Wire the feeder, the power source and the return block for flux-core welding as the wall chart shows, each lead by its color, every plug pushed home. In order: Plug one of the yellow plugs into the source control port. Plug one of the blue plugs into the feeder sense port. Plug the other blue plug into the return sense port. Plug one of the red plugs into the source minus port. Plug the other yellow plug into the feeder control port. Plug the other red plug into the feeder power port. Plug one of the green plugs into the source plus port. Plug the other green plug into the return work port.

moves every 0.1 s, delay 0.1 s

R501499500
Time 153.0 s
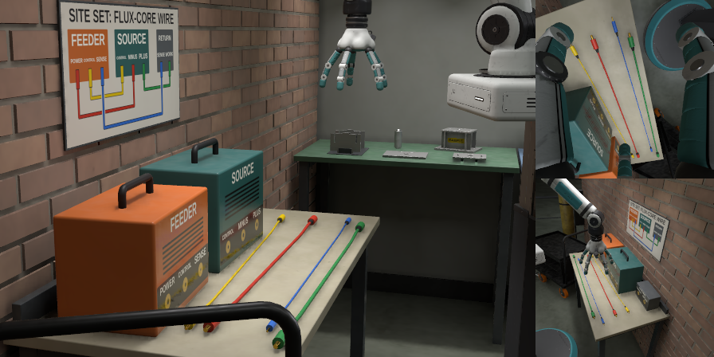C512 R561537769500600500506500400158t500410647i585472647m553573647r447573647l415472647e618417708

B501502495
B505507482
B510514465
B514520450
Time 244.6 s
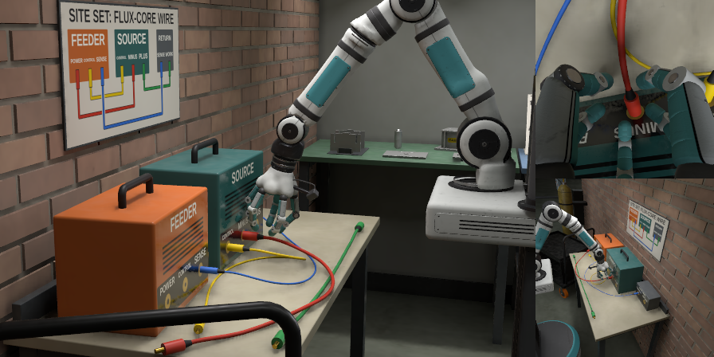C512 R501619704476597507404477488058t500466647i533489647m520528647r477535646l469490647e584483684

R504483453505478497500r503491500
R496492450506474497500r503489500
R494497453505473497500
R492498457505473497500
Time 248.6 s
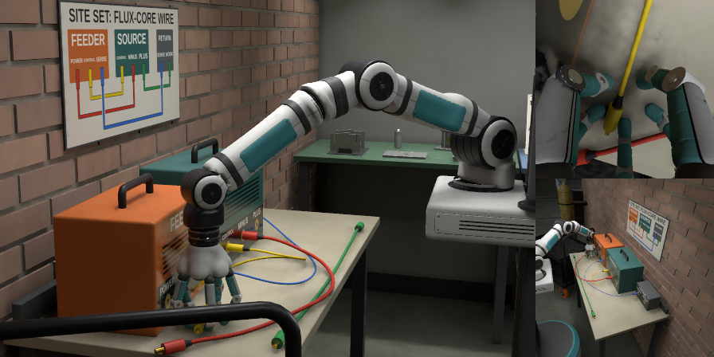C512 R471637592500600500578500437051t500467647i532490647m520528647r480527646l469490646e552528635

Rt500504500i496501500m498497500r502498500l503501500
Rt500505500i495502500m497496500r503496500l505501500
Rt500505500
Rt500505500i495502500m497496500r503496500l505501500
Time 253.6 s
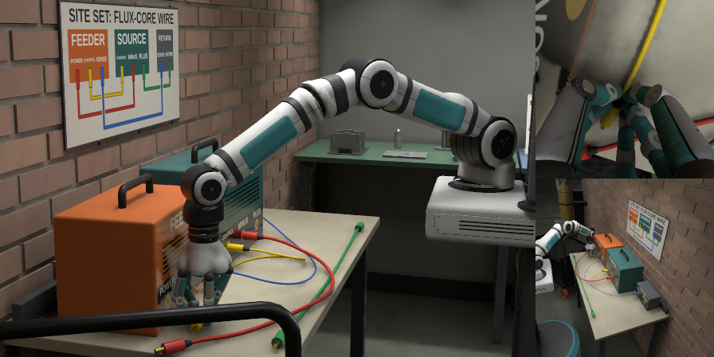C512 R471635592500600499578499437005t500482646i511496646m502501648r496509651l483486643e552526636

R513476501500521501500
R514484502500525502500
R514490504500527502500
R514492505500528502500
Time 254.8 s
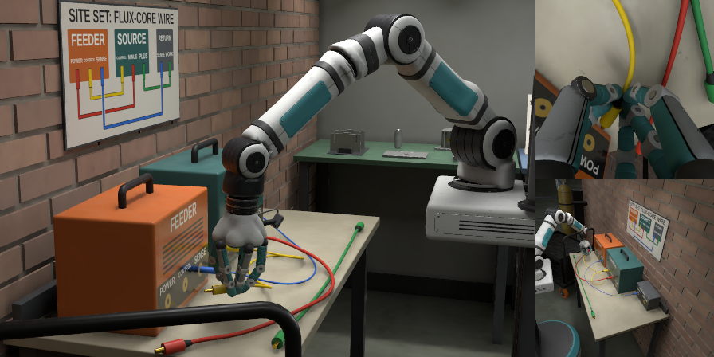C512 R486623597493600502476500403005t500482646i511496646m502501648r496509651l483486643e565505640

R513501512498528503500t500522486i470510475m477471471r524463467l521517484
R512503515498526502500t500518489i474509480m480475477r521468473l517515488
R505507515499517501500t500521487i472510477m478472473r523465469l520516486
R498509512499508501500t500517490i476509482m481476479r520469475l515514490
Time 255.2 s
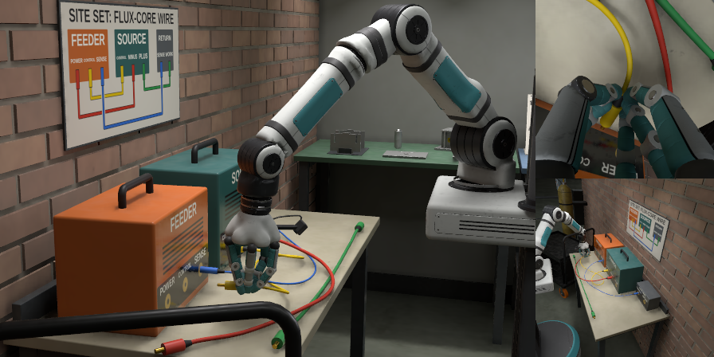C512 R492624602490599502439495421005t500481646i511496646m502501649r496509652l483486643e569500642

R497507508
hold
Rt500518490
hold
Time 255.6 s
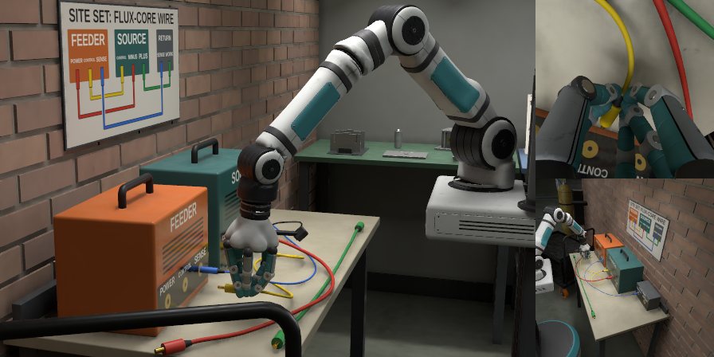C512 R490627605489599502434494425005t500481646i511496646m502501648r496510652l482486643e568501643

R500498501
R492498503501500501500
R483499505
R478499506501500502500
R477498507
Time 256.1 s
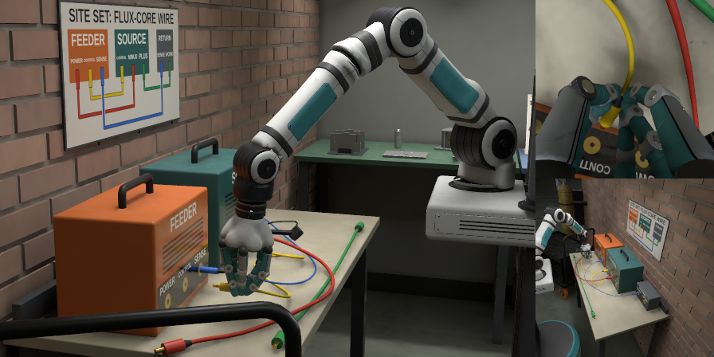C512 R487627606488599503434495425005t500481646i511496646m502501648r496510652l482486643e566503643

R479498506
R481498506500500501500
R488499504
R493500502
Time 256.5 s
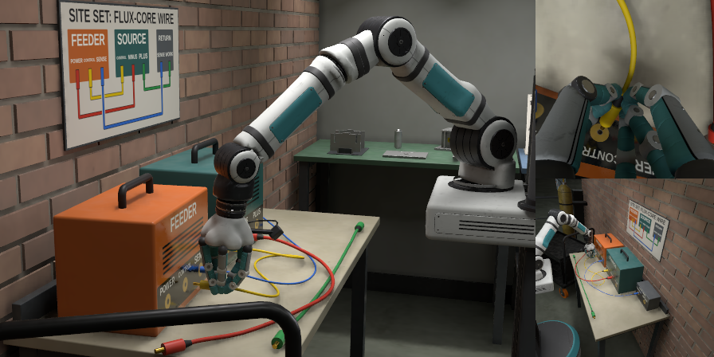C512 R477627609487599504434494425005t500481646i511496646m502501648r496510652l482486643e561507644

R496500501
R498500501
R498500501
R498500501
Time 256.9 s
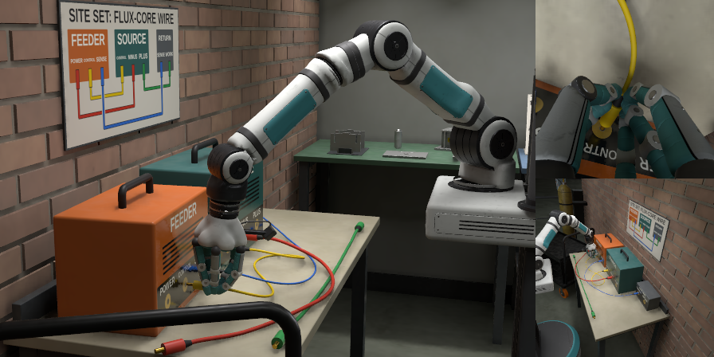C512 R474627609487599504434494425005t500481646i511496646m502501648r496510652l482486643e560509644

R498500501
R498499501
hold
hold
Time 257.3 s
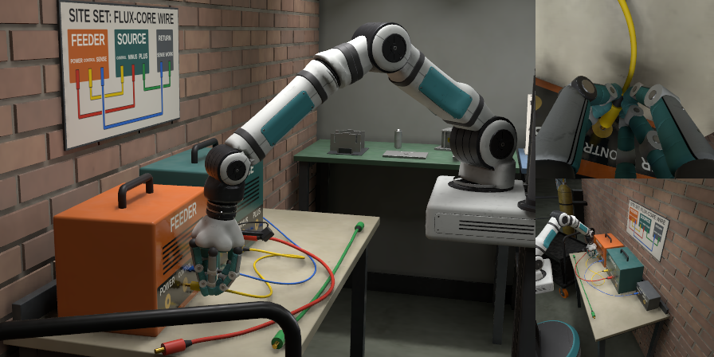C512 R473628609487599504434494425005t500481646i511496646m502501648r496509652l483486643e559510644

hold
R501497501
R500495501
R499495501
R498496502t500519489i474509480m480475477r521467473l517515488
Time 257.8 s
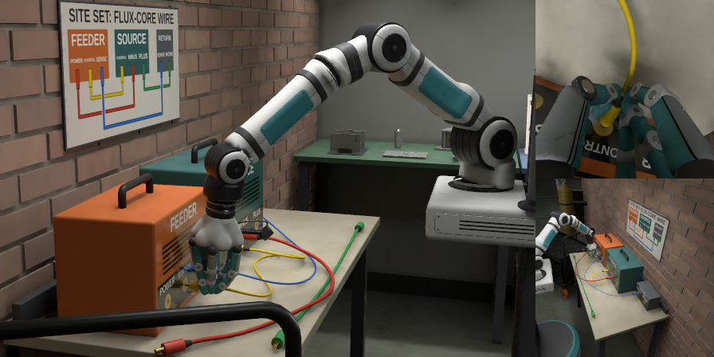C512 R473627609487599504434494425005t500481646i511496646m502501648r496510652l482486643e559510644

R496496502t500521487i471510477m478472473r523464469l520516485
R493497502t500524485i469511474m476469469r525462465l523518483
R491497503t500525483i467512471m475468466r526461462l524518481
R490497503t500525484m475468467
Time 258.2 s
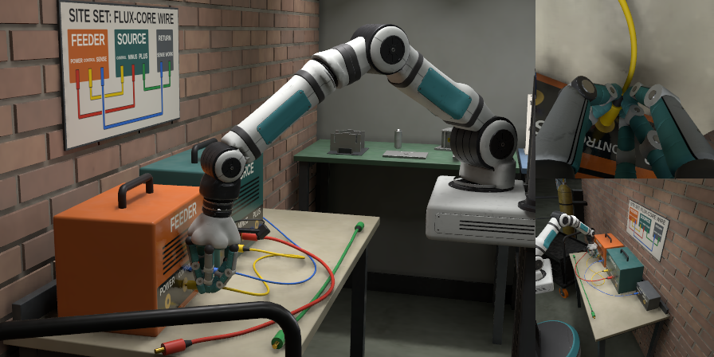C512 R471627610488599504434495425005t500481646i511495646m503501648r496509651l483486643e558511644

R490496503
R491497503
hold
hold
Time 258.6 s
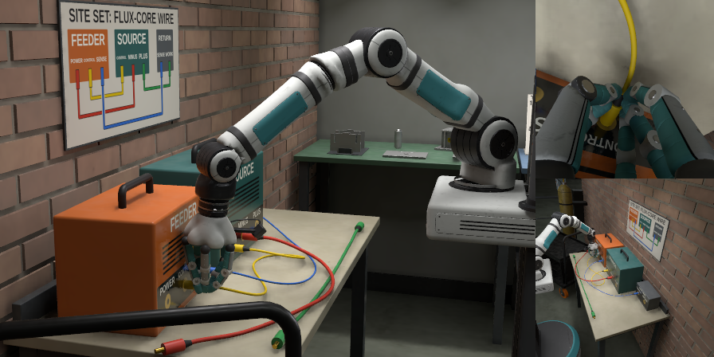C512 R469627610488599504434495425005t500481646i511495646m503500648r497509651l483486643e557512644

R497497502t500521486i471510476m478473473r522466468l522513484
R501497501t500506494i491504490m491492489r508485485l508507494
R503497501t500488500i515496499m509515498r490510495l490500502
R504496500t500482501i524493501m518528500r482521497l483498503
R505495500t500481502i526492502m519529500r481520499l481498504
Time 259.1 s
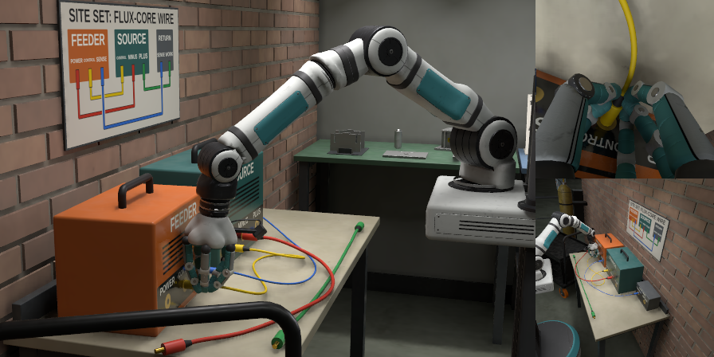C512 R470627610487599504434494425009t500479644i514495644m504502647r495511649l482485643e558511644

R503493499t500490501i516495502r483518500l486503503
R503486499t500498500i506499500r484516500l494504501
R507477498499500500500t500501500r485514499
R516466494499496499500i499500500r486512500l501501500
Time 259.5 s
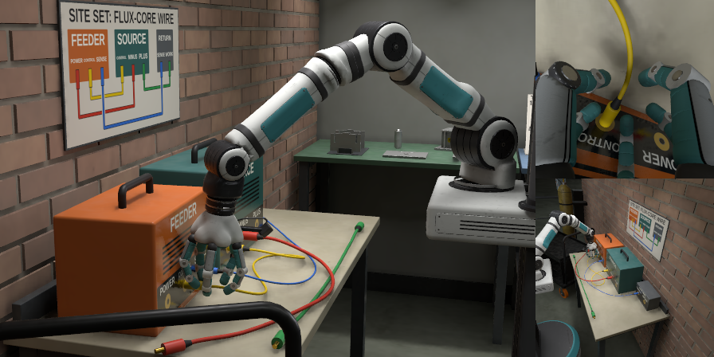C512 R472625610486599504435494425052t500461646i536488646m521528647r486524645l464486647e560509644

R526462489500492498500r489508500
R533471477500487498500r500499501
R535484465500484498500r506495501
R528494456501481497500r507494501
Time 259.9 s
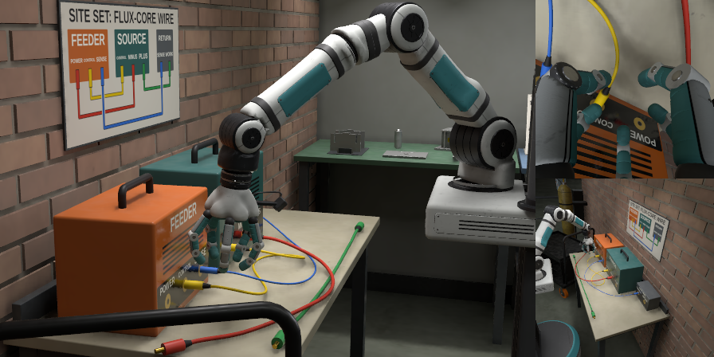C512 R482611604487599502444494417066t500462646i536488646m523531647r471537645l464488647e569499645

R517499451500480497500
R501503450499480498500
R488504452499480499500
R476506459499482499500
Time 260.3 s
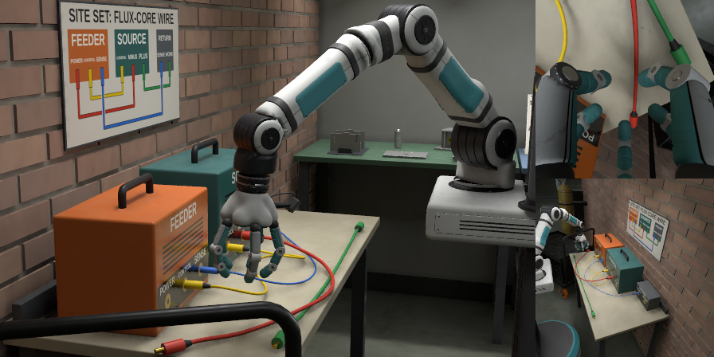C512 R489610583490599499470496405060t500462646i536488646m523531647r477531646l465488647e570502637

R468506467499484499500
R466506478499488499500
R467506486499492500500
R469506491499494501500
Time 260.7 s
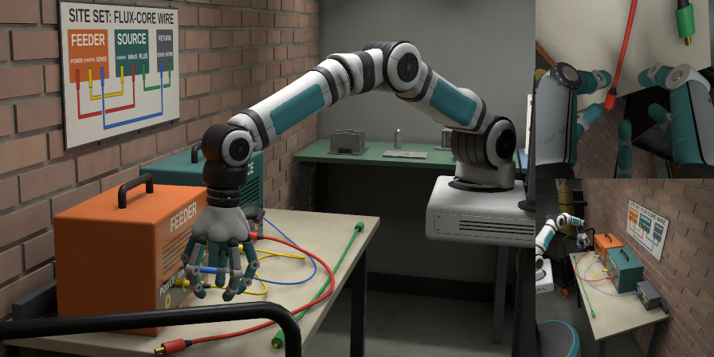C512 R477613568493600497494496400060t500462646i536488646m523531647r478531646l465488647e560521628

R478509494
R487511497
R495506499
hold
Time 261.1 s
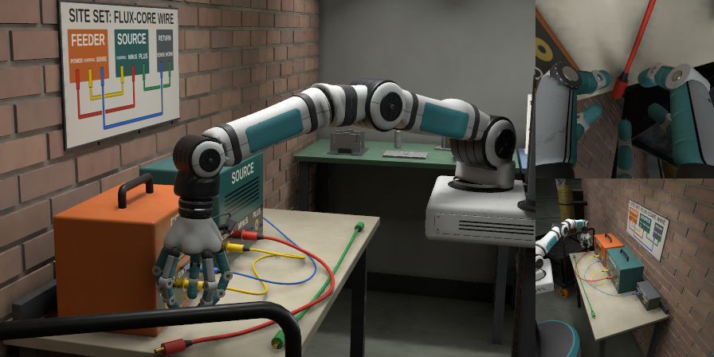C512 R466618565493600496499496400060t500462646i536488646m523531647r478531646l465488647e554538625

R501498501
hold
R501500501
R501506498
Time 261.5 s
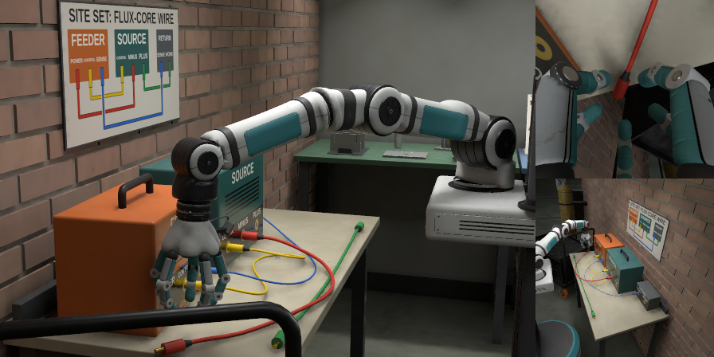C512 R466618564493600495499495400060t500462646i536488646m523531647r478531646l465488647e553539625

R501514495500501500500
R501523494500502500500
R501528494499502500500
R501526496
